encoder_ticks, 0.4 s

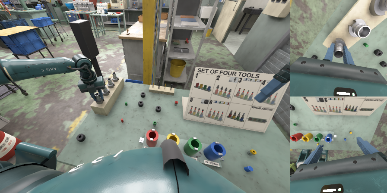R joints 113 68 -90 110 -74 108 -151, 390 -325 1100, 0 0 -100, 26 -97 0, 110. L joints 99 66 -111 102 -89 76 -116, 442 356 893, -1 0 -100, 49 -87 0, 27. Torso joints 383. Base. Head 12 46. Camera 109 17 1312, 68 14 -72, 21 -98 0
3338,2824,1029,3297,1210,3274,334,110,3172,2803,781,3204,1038,2917,725,27,383,0,0,2048,2184,2570

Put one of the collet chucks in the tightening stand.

3338,2825,1029,3298,1210,3274,334,110,3224,2815,820,3214,1070,2996,720,18,383,0,0,2048,2183,2569
